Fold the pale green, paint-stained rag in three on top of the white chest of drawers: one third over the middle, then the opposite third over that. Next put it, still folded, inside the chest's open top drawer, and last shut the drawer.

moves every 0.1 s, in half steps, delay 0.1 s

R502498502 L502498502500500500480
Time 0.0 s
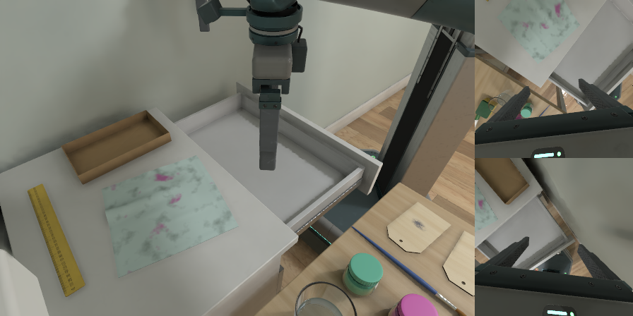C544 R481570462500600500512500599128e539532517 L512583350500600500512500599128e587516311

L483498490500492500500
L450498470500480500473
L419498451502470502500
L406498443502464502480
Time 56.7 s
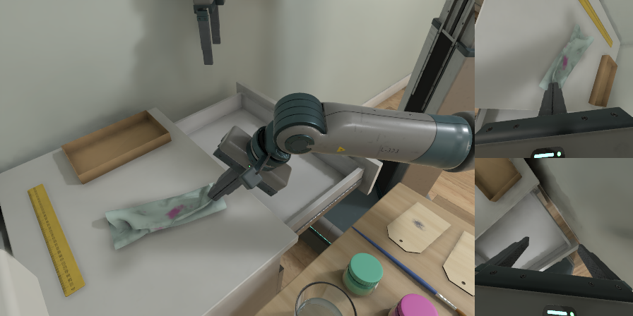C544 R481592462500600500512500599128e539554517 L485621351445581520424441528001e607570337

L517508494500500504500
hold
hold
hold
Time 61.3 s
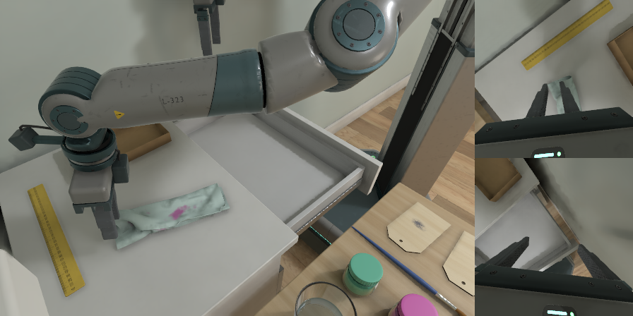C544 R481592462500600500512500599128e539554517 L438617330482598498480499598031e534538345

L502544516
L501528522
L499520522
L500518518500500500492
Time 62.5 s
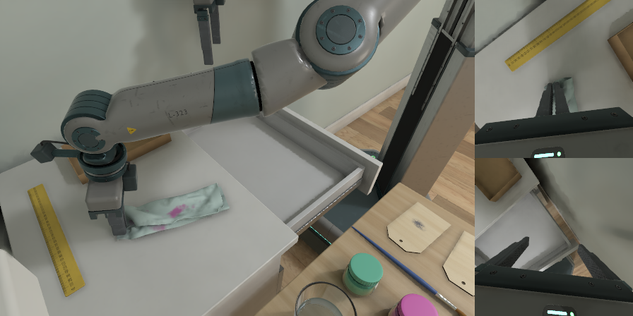C544 R481592462500600500512500599128e539554517 L437626336482598499480497598007e532541351

L505504505500500500500
hold
hold
hold
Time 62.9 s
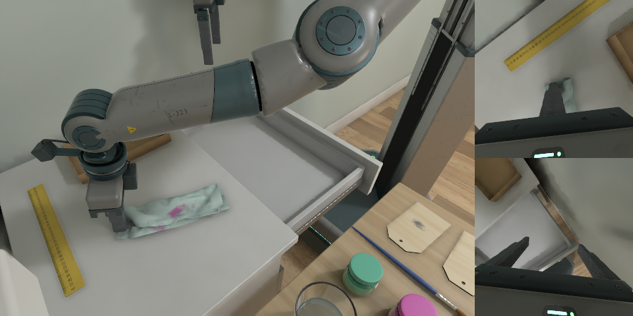C544 R481592462500600500512500599128e539554517 L437626336482598499480497598000e532542351

L504500501502500500500
L506490497502500502500
L507480493504502503500
L509472489505502505500
L507470489505502505500
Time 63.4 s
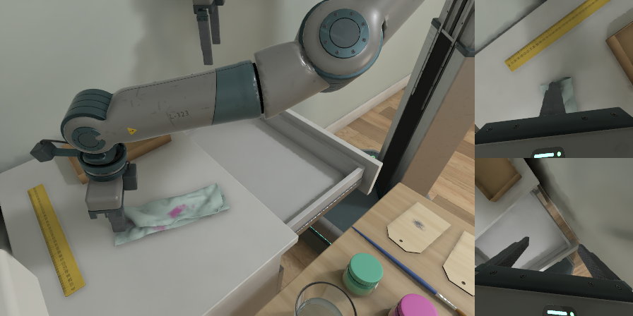C544 R481592462500600500512500599128e539554517 L437625335481598501481495598000e533542350

hold
L504488500
hold
hold
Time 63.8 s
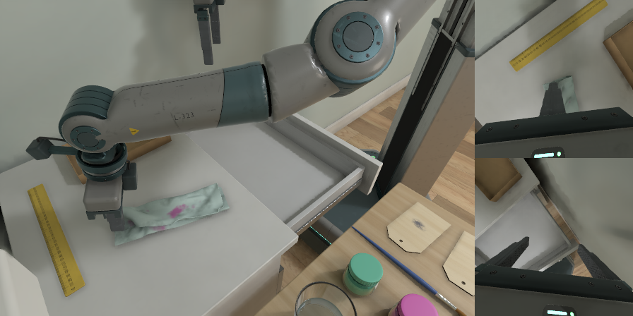C544 R481592462500600500512500599128e539554517 L438622334479598503482493598000e535542346

hold
L505488495498498498534
L505482491493498495500
L505482491
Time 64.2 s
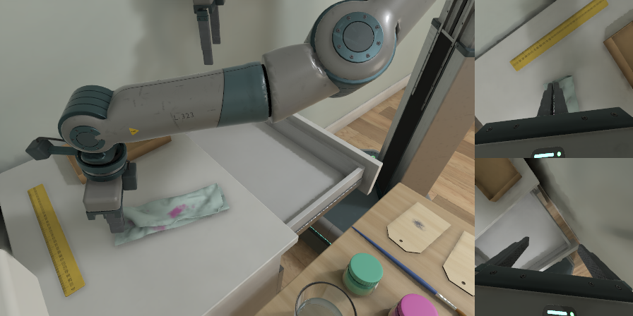C544 R481592462500600500512500599128e539554517 L438621333479598502481494598019e535542346

hold
hold
hold
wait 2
L501514510500500498500
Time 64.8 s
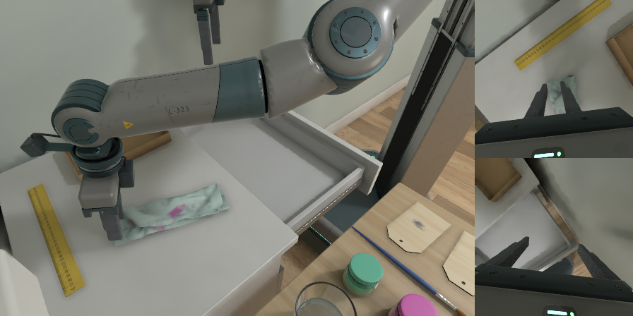C544 R481592462500600500512500599128e539554517 L438620332481598500481497598034e534541346

L502532518
L501540522
L500534518500500500493
L501518512
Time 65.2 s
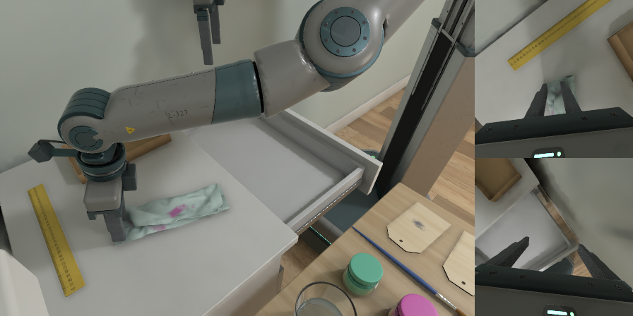C544 R481592462500600500512500599128e539554517 L438625335482598500481497598034e533541349

L501508510500500502490
L501506512500500500490
L501506512500500500494
L502506514
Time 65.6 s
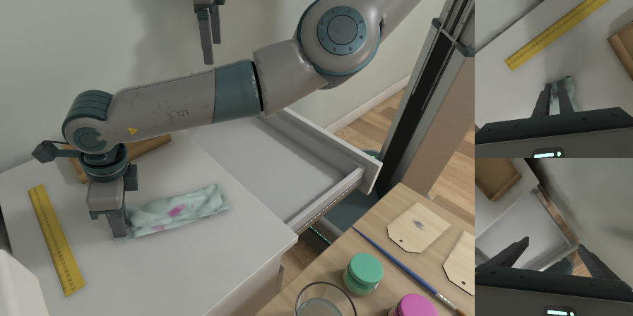C544 R481592462500600500512500599128e539554517 L437626336482598500481497598012e532542351

L502506514500500500495
L502506514
L503506512
L503506510
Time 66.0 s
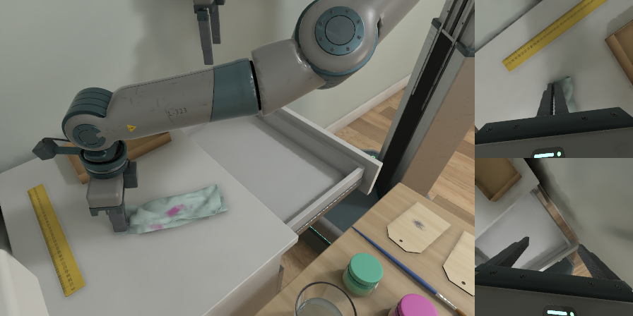C544 R481592462500600500512500599128e539554517 L437626337482598499480497598005e532542351

hold
hold
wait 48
L504504503
L506496499502500502500
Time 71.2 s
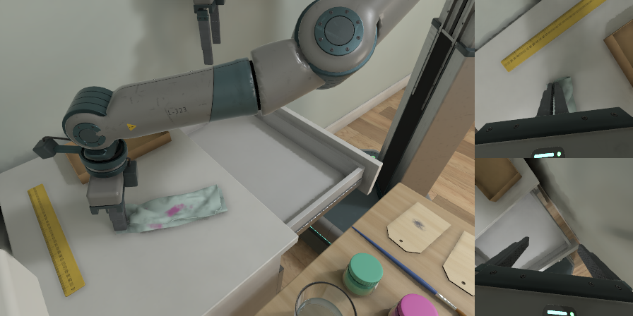C544 R481592462500600500512500599128e539554517 L437626338482598499481497598005e532542352

L507486493504500503500
L509476489505500505495
L508468487505502505500
L507472491
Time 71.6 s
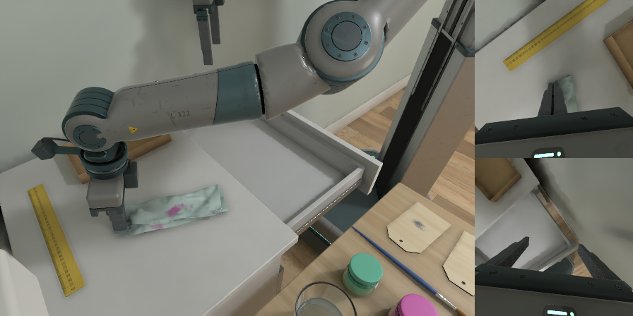C544 R481592462500600500512500599128e539554517 L437624336480598501481495598002e534543349

hold
L502494502500500502500
hold
hold
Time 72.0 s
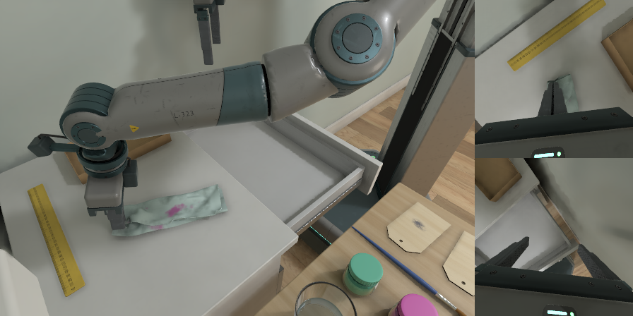C544 R481592462500600500512500599128e539554517 L438622335479598502481494598002e535543347

hold
hold
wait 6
L494496499511502509500
L485496496520506516500
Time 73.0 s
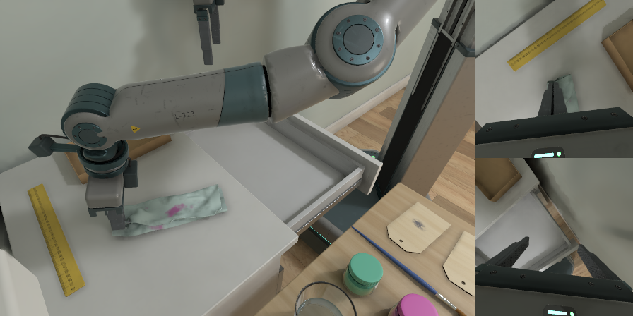C544 R481592462500600500512500599128e539554517 L438622335479598502481494598002e536543347

L481504490525506521500
L481510490523506519500
L487510494514504514500
L494504499507502507500
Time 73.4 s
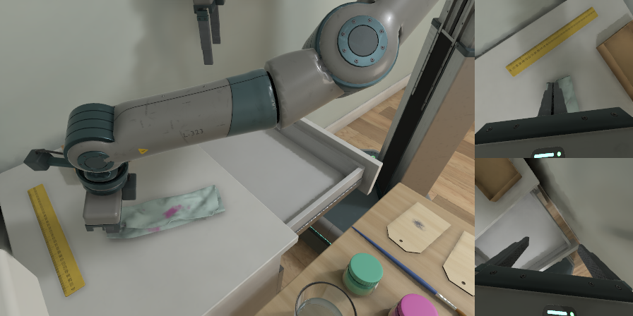C544 R481592461500600500512500599128e539554517 L435623334470594515485480597002e536542346

L500500502
hold
hold
hold
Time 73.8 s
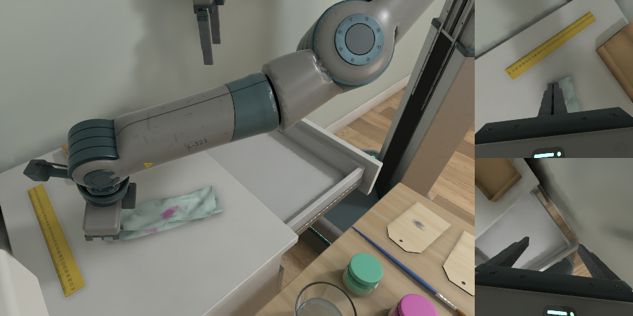C544 R481592462500600500512500599128e539554517 L433624333468593518487477596002e535542347

hold
hold
L504494503
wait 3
L504496501500500500512
hold
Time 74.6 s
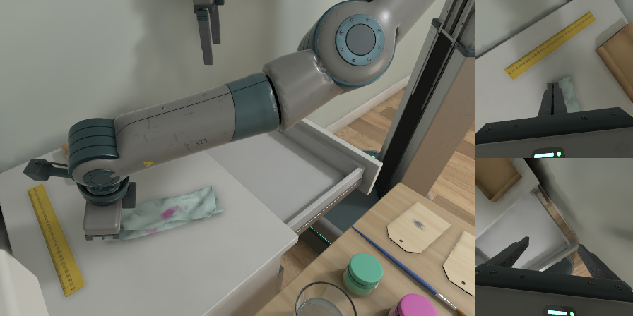C544 R481592462500600500512500599128e539554517 L433624334468593518487477596002e535542347

hold
hold
L504492501500500500504
L511472495496502500500
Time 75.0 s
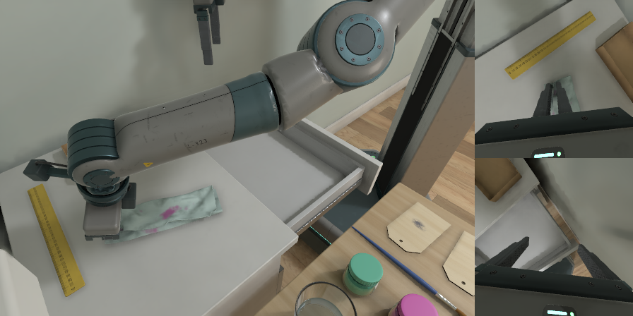C544 R481592462500600500512500599128e539554517 L433624333468593518487477596018e535542347

L521450489490506499503
L542446497484524498500
L560456513479544496500
L576472529477560497500e554504449
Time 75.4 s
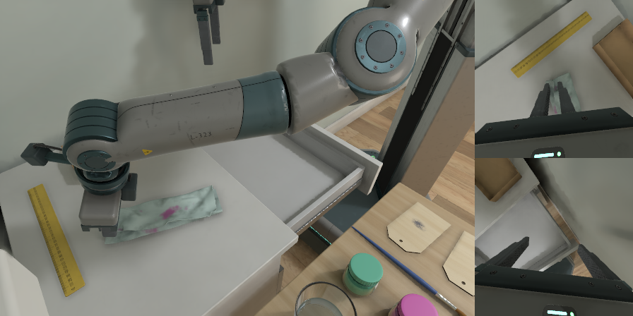C544 R481592462500600500512500599128e539554517 L437617332470594514494483598021e540543342

L583478536477568497505e556502449
L587480540477570495500
L587482540479572494500
L587482540477570495500
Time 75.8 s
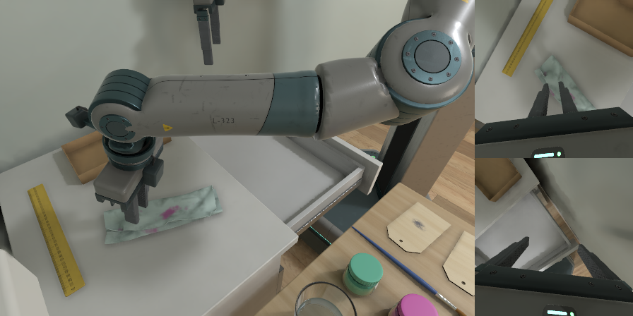C544 R481592462500600500512500599128e539554517 L450614338476597511530497595026e551544332

L587482538477570495505
L585480540477570495500
L585480540477572495500
L585480538477572495500
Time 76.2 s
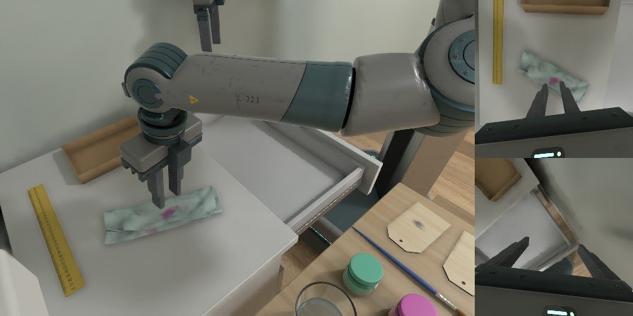C544 R481592462500600500512500599128e539554517 L464611344482598506565508575031e559542325

L585482538477570495505
L583480536477570495500
L579482535479566494500
L557486525485548496500
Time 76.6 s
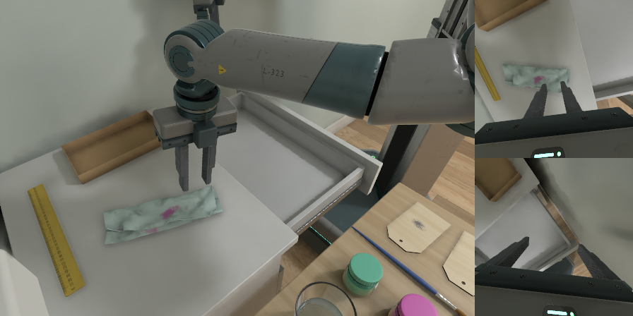C544 R481592462500600500512500599128e539554517 L478608350485599498590514542036e566537318

hold
L513496506
L504496501500502498500
hold
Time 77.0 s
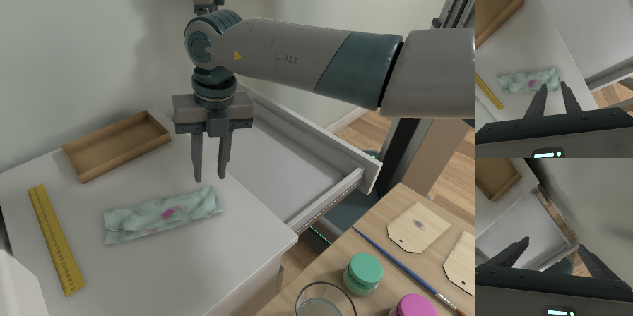C544 R481592462500600500512500599128e539554517 L483607352486599496595514526036e568534316

hold
hold
L502534502500498500504
L504570500500498500505
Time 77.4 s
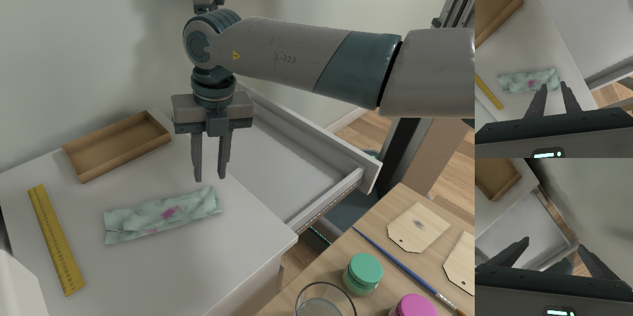C544 R481592462500600500512500599128e539554517 L483607352487599496595514526037e568534316

L506592499500496500500
L504588498
L502572500
L502556502500500502490
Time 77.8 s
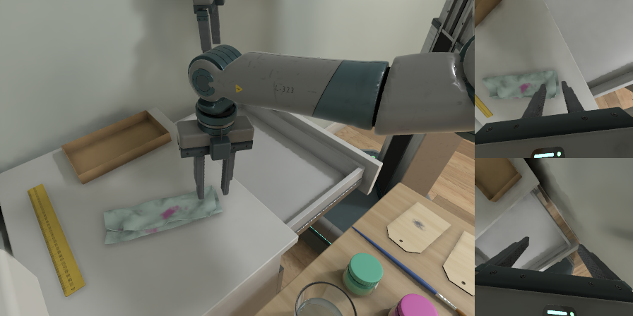C544 R481592462500600500512500599128e539554517 L484621352487599496595513528041e568540318

L498534500
L494516499500500502480
L488510497499500504500
L481510494497500508490
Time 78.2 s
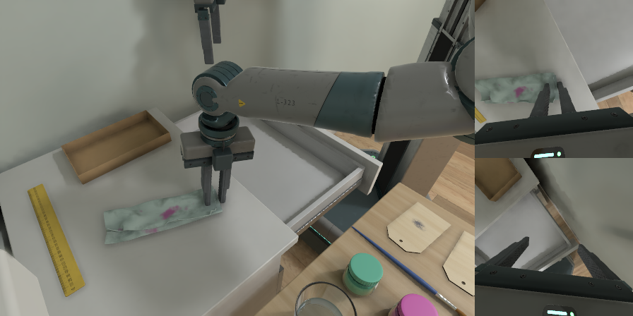C544 R482592462500600500512500599128e539554517 L484626352487599496595513528022e569543320

L479510493496500513500
L481508494496500515493
R500500500 L481508494497500512493
L496508500499500506495
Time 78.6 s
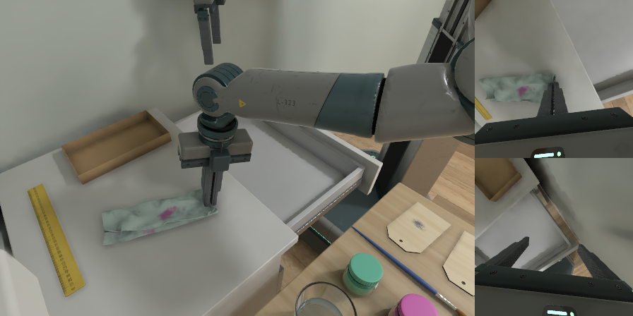C544 R481592462500600500512500599128e539554516 L481626351482598495594519528003e569543321

hold
L502508502
R502498502
L502504502
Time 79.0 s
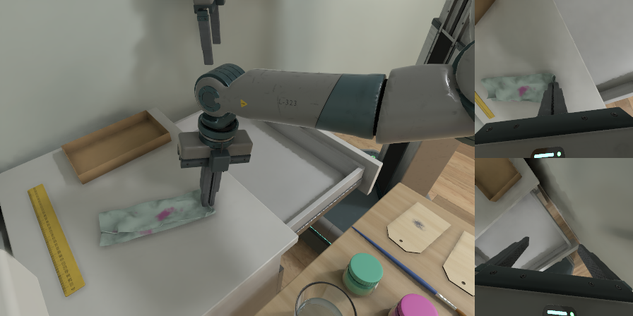C544 R481592462500600500512500599128e539554517 L480626351480598494594521528002e569543320

R500498502 L504484501501500494500
L504460501504500487500
L502436502506500481500
L502424502506500481500
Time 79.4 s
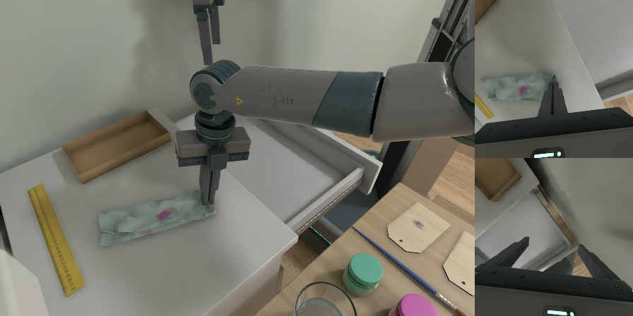C544 R481592461500600500512500599128e539554517 L480624351484599496595517528002e569542320

L502442502504500485500
L504466501
L502488502
hold
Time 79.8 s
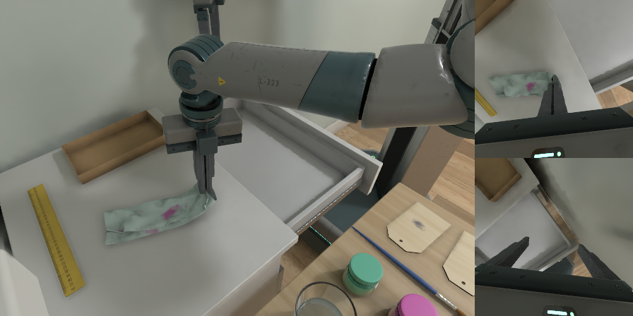C544 R481592462500600500512500599128e539554517 L480615351492600498596509528002e564538320

hold
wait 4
L500500500
hold
hold
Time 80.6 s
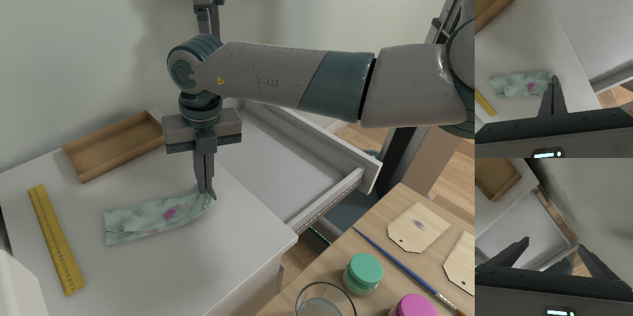C544 R481592462500600500512500599128e539554517 L480615351492600498596509528002e564538320

hold
L502496502
hold
L513476508500494498500
L531438520503484494500
L546402531505476489500
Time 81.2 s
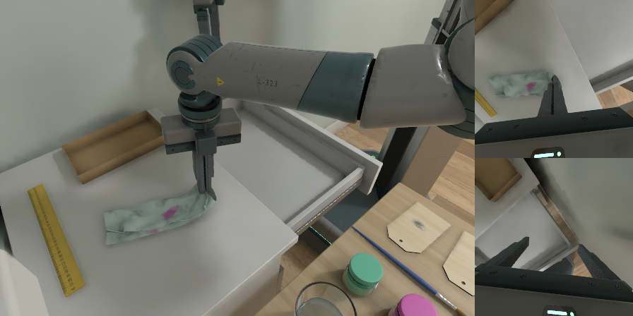C544 R481592462500600500512500599128e539554517 L480615351492600498595508529002e564538320

L555382538506470487500
L559378541506468485500
L557376541508468485500
L562382545508468485500
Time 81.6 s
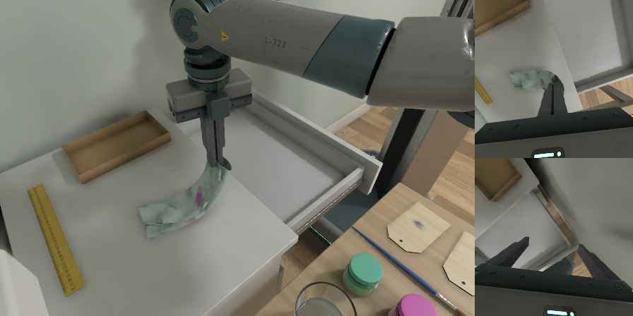C544 R481592462500600500512500599128e539554517 L488598356497600500590503543002e565533316

L566388548508468485500e490454483
L573422556503472492500e498460482
L582470558496482500500
L576530557493492507500
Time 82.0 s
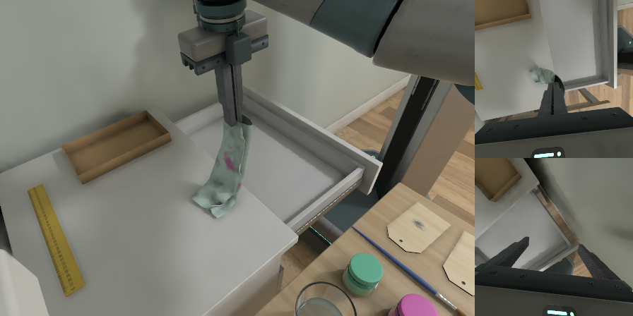C544 R481592462500600500512500599128e539554517 L498580363503600503581495559002e564525313

L560580545
L540610533
L531622526
L533618526
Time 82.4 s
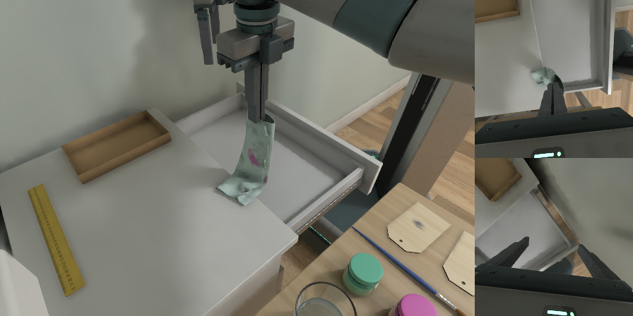C544 R481592462500600500512500599128e539554517 L508589371501600500579499562002e568529312

L542608533
L549598538
L556590544
L558586545e534562528
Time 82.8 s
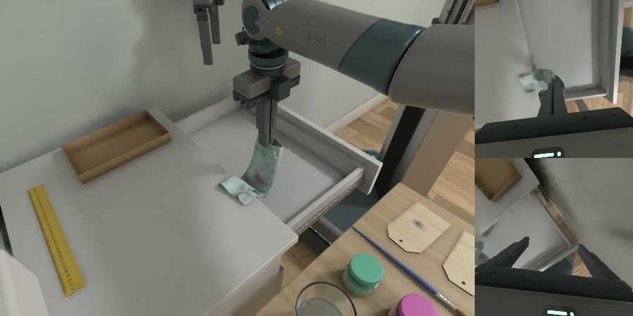C544 R481592462500600500512500599128e539554517 L514608376501600500579499562002e573537315

L560582549e538564530
L563580551
L565578551
L565578551
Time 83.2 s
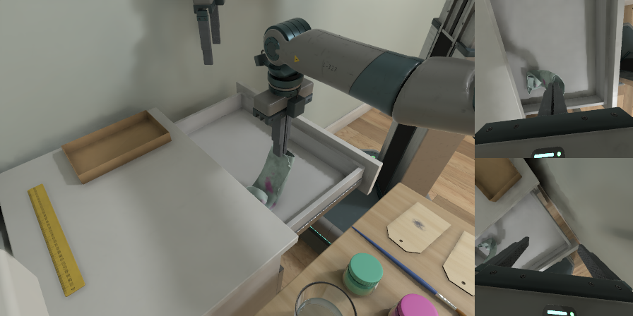C544 R481592462500600500512500599128e539554517 L524623384501600500579499562002e579547319

L565578551
L565574551
L560568549
L558558545
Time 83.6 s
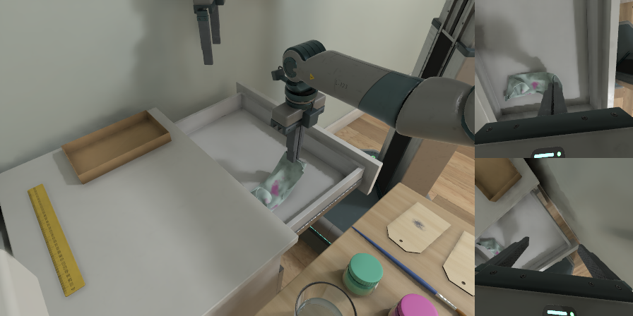C544 R481592462500600500512500599128e539554517 L534636392501600500579499562002e584555325

L553552542
L549546538
L549544538
L540536531
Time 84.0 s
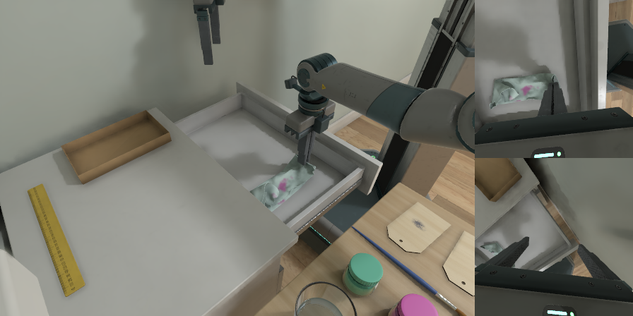C544 R481592462500600500512500599128e539554517 L543646399500600500579500562002e589562330

hold
L511508509500500502520
hold
hold
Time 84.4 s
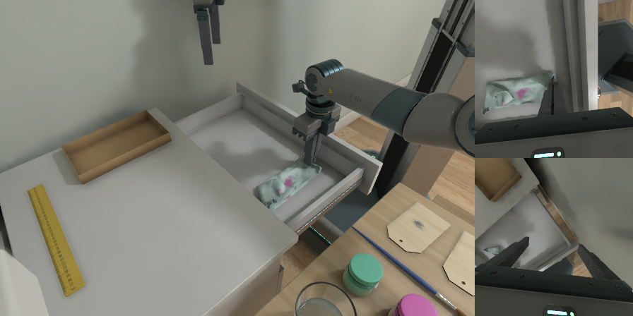C544 R481592462500600500512500599128e539554517 L548651403500600500579500562002e592565332

hold
L502480502
L502448502
L502418502
